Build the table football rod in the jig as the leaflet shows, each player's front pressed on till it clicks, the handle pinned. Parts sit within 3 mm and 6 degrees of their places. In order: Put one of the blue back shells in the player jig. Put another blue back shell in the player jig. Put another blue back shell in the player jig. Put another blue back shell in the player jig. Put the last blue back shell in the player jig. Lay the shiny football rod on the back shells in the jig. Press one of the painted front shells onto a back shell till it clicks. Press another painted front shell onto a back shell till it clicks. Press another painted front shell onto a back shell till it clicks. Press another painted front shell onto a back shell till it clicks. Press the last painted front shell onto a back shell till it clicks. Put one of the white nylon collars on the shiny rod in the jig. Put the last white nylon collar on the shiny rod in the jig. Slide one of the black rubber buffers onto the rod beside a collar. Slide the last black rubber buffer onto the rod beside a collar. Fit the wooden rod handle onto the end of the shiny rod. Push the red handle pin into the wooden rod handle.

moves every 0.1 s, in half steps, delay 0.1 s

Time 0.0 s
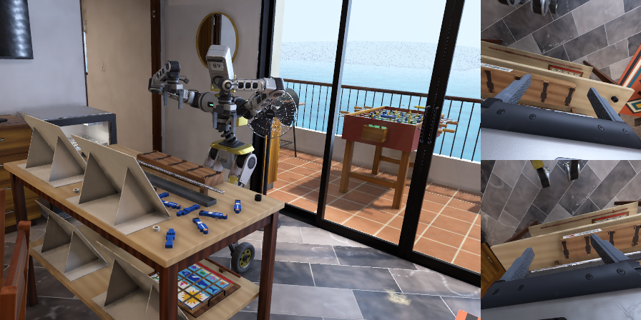C516 R411576759500600500577500437110e375553814 L485591695500600500577500437110e548538729

hold
R500494500 L500494500
R500480500e500482500 L500480500e500482500
R500464500e500464500 L500462500e500464500
R500454500e500454500 L500454500e500454500
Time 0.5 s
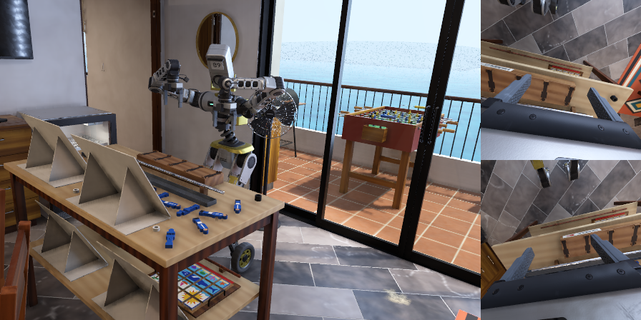C516 R411573759500600500577500437110e375551814 L485587695500600500577500437110e548537729

R500456500e500456500 L500456500e500456500
R500464500e498462502 L500466500e500460500
R500482500e498478502 L500482500e500476498
hold
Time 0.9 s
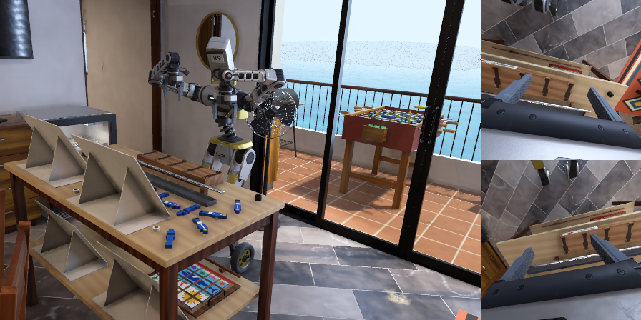C516 R411564759500600500577500437110e375541814 L485579695500600500577500437110e548526729

hold
hold
hold
R481514509500510500460e487494523
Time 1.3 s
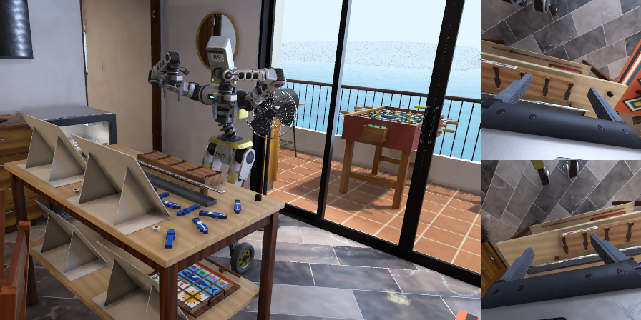C516 R411564759500600500577500437110e375541814 L485579695500600500577500437110e549527729

R459532518500522500460e473488549
R434550526500532500460e466482572
R420562531500540500478e465482582
R412568533500546500500e463504578
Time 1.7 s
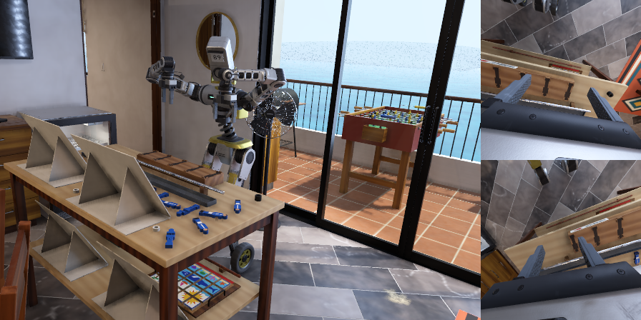C516 R400573764500600500565500424053e371539823 L485579695500600500577500437110e549527729

R412570535500546500500e464526568
R412572535500546500500e468538562
R412570535500546500500e472540561
R410570535500546500500e479536553
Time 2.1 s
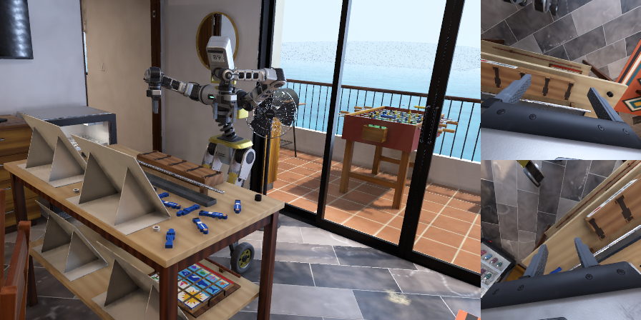C516 R381588771500600500535500406052e363543838 L485579695500600500577500437110e549527729

R410570535500546500500
R412570535500546500500
R412570535500546502500
R412570535500546502500
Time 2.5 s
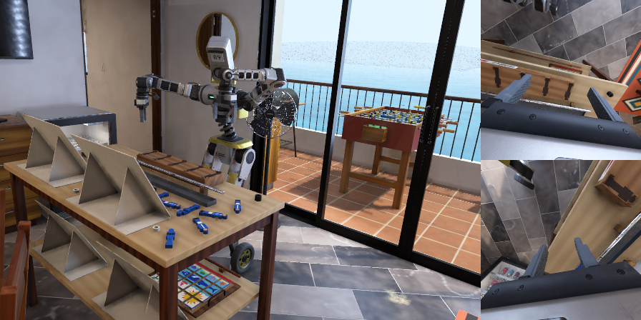C516 R362603779501600500501500400052e359551850 L485579695500600500577500437110e549527729

R412570535500546500500
R412570535500546500500
R412570535500544502500
R414568533500544502500
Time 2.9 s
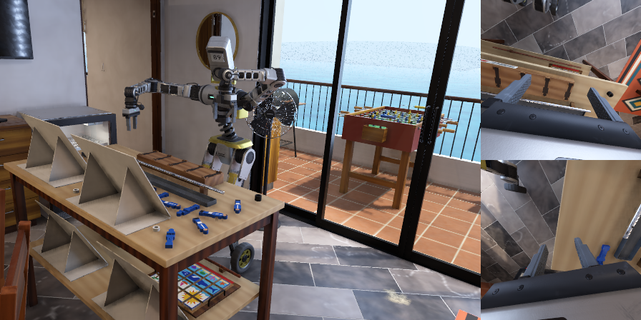C516 R343618786501600500467500406052e358558856 L485579695500600500577500437110e549527729

R420562531500542500500
R438548525500532500500
R461532516500520502500
R482514507
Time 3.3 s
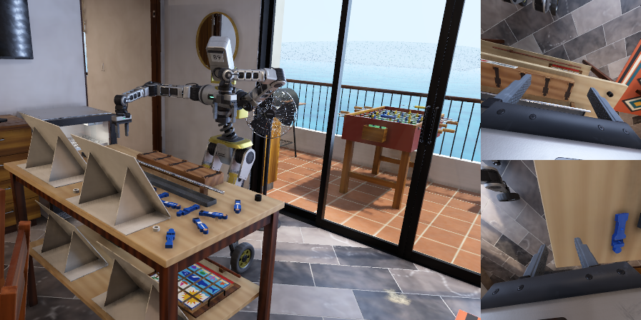C516 R328630792501600500443500418052e357564857 L485579695500600500577500437110e549527729

R494504502500502502500
hold
R500500498500500500500
hold
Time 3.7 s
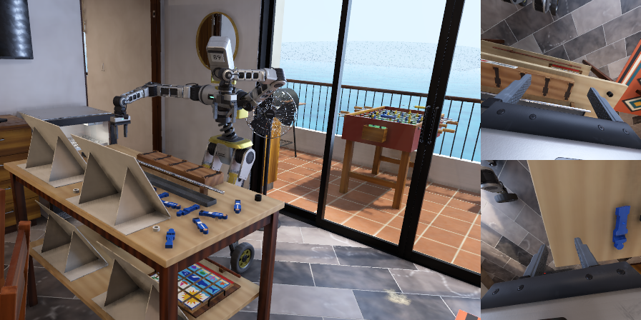C516 R326632793500600500441500419052e357565857 L485579695500600500577500437110e549527729

hold
B501500500
B509500499
B523500498
R498502498 B538500497
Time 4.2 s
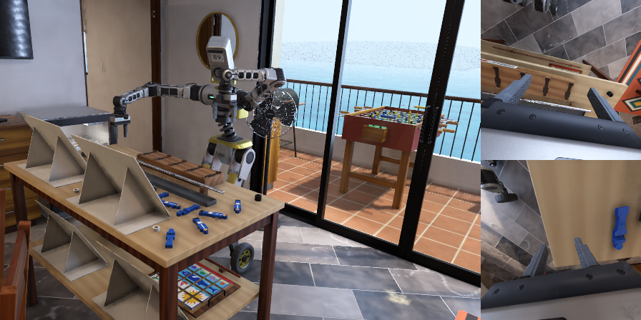C516 R326631792500600500441500419052e357565856 L484579695500600500577500436110e548527728

B549500497
B556500496
B556500496
B550500496
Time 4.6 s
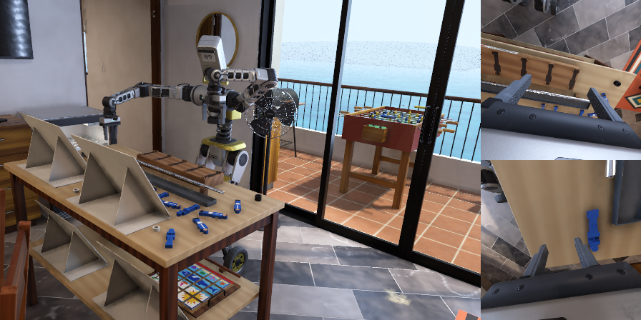C516 R313632779500600500440500420052e345564842 L470579679500600500577500436110e534527713

B539500497
B525500498
B510500500
hold
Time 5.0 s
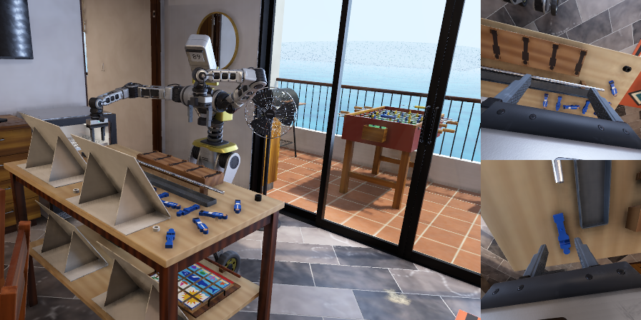C516 R301632766500600500439500421052e333564830 L457579665500600500576500435110e522527699

hold
hold
hold
hold
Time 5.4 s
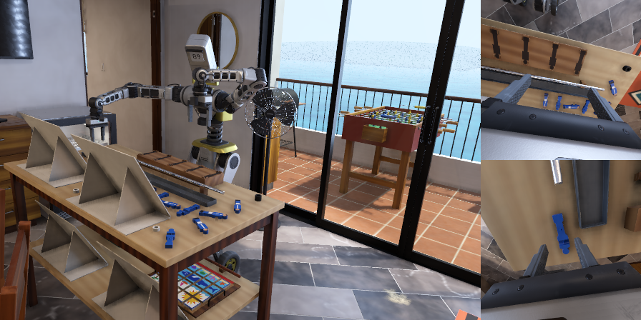C516 R301632766500600500439500421052e333564830 L458579666500600500576500435110e522527699

hold
hold
hold
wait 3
R500518500
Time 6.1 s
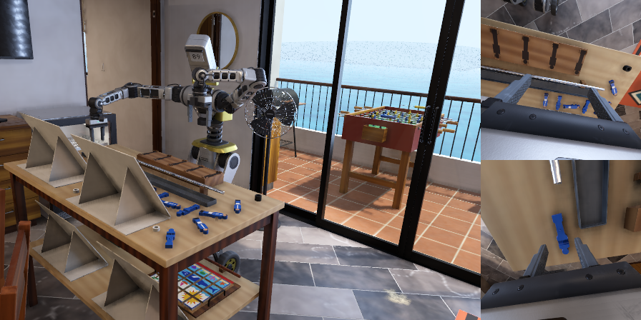C516 R301632766500600500439500421052e333564830 L458579666500600500576500435110e522527698

R498540500
R498556502
R498560502
R500552502
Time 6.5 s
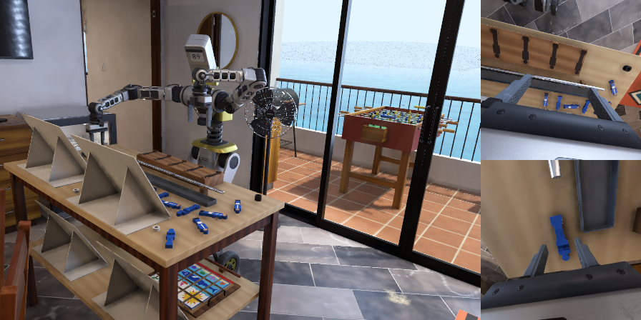C516 R301640766500600500439500421052e333567828 L458579666500600500576500435110e522527698

R500538500
R500520500
hold
R500500500
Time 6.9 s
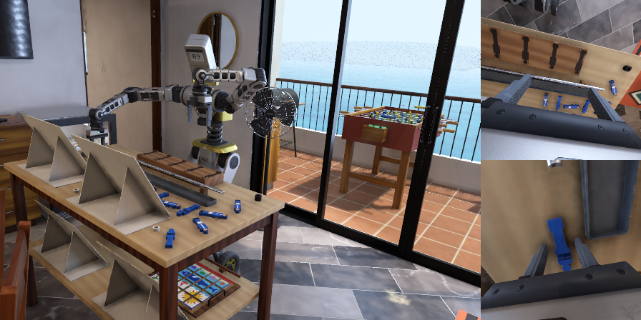C516 R301647766500600500439500420052e333571827 L458579666500600500576500435110e522527698

R500500500500500500460
R500500500500500500460
R500500500500500500460
R500500500500500500473
hold
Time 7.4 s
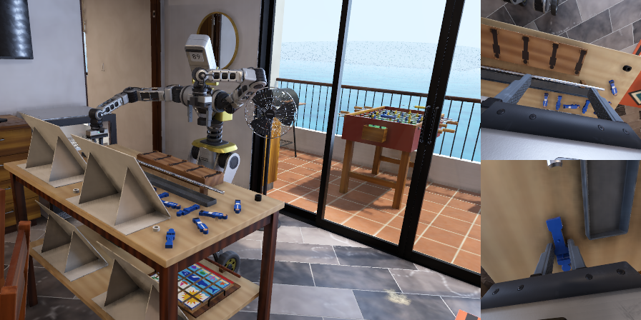C516 R301647766500600500439500420027e333571827 L458579666500600500576500435110e522527698

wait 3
R504476498500498500500
R514452493500496500500
R543442478500490500500
R572444464500482500500
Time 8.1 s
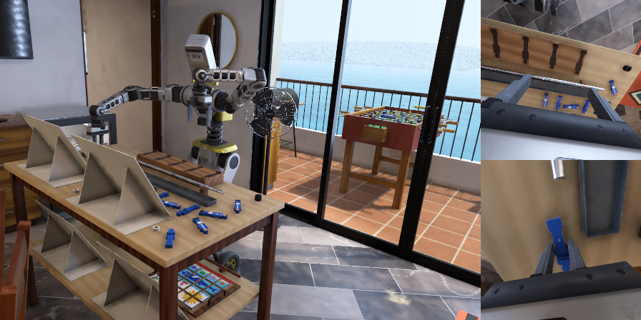C516 R303641765500600500441500419027e333569828 L458579666500600500576500435110e522527698

R583446459500478500500
R578452462500480498500
R562464471500484498500e501480488
R541478480500490498500
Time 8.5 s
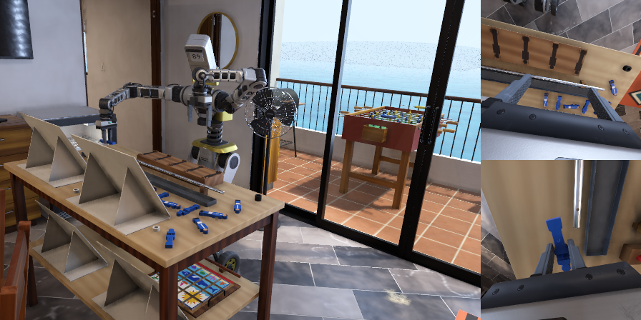C516 R320630757500600500454500411027e333564828 L458579666500600500576500435110e522527698

R521490489
R506496496500498500500
hold
hold
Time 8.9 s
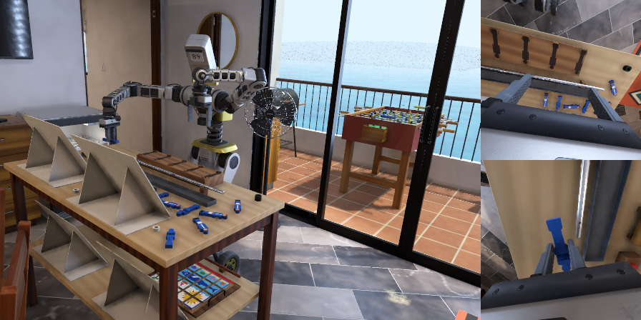C516 R324628755500600500457500410027e333562826 L458579666500600500576500435110e522527698

hold
B499500504
B499500511
B500500519
B500500527
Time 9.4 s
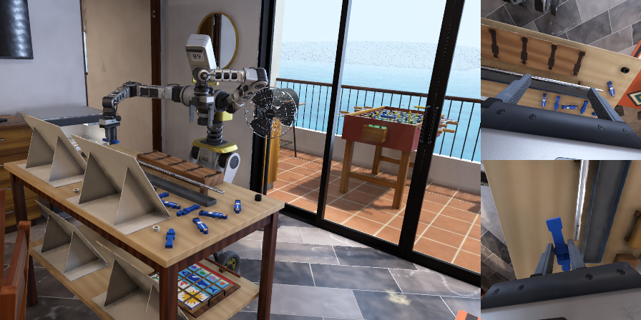C516 R325628753500600500459500409027e333562825 L461579666500600500577500437110e523527700

R500502498 B500500535
L502500500 B500500542
R502500498 B500500548
L502500500 B500500555
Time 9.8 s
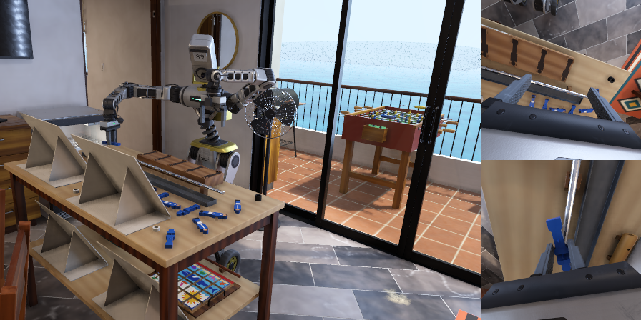C516 R332628735500600500471500404027e331563807 L478579667500600500585500447110e537527709

B500500561
L502500500 B500500566
B500500571
B500500575
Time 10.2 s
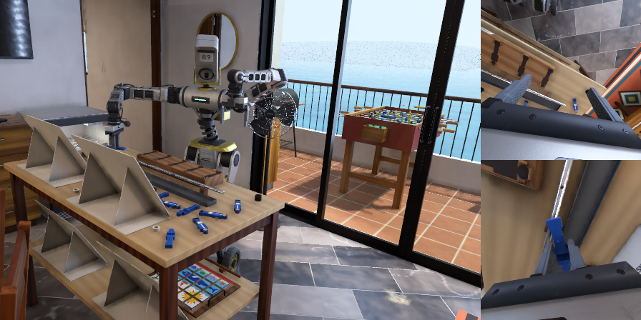C516 R345628715500600500487500401027e331563789 L500579673500600500593500462110e549527722

B500500578
R502498498 B500500581
B500500583
B499500584
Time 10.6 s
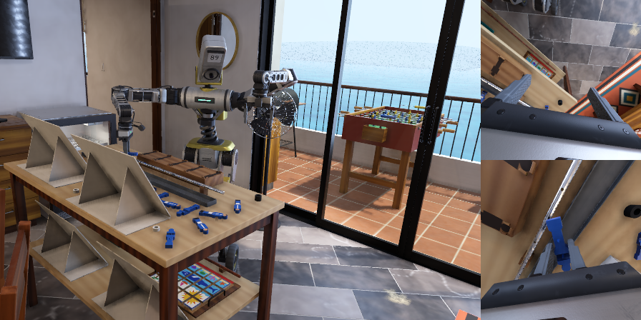C516 R372628688500600500514500401027e341562752 L533579688500600500599500488110e568527752

B499500584
L500500502 B500500584
B500500582
B500500580
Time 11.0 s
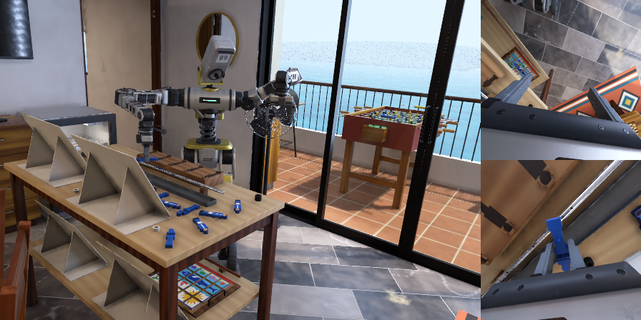C516 R403628670500600500539500408027e356562724 L559579711500600500599500513110e577527781

B500500578
B500500575
R498500500 B500500571
B500500566
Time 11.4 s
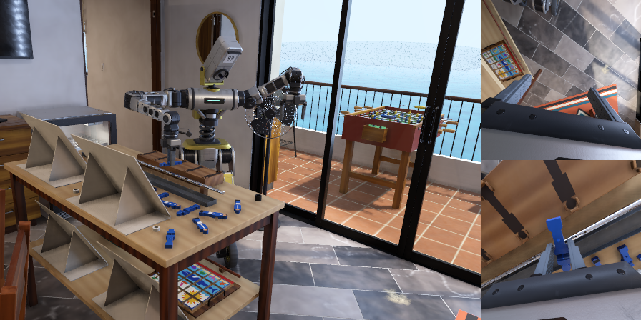C516 R430628662500600500556500417027e371562708 L575579733500600500594500533110e579527802

B500500560
B500500554
B500500548
B500500541
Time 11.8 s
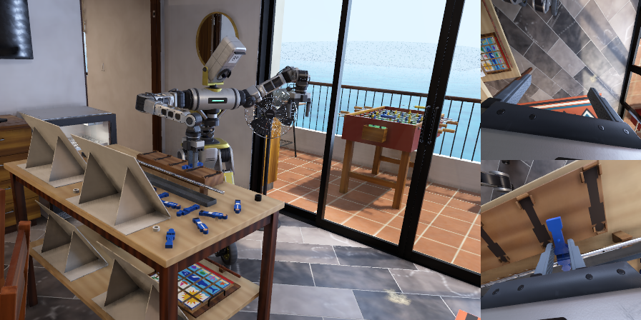C516 R455628659500600500570500428027e390562693 L585579754500600500587500549110e576527824

R498500500 L500500498 B500500534
B500500527
B499500519
R498500500 L498498498 B499500510
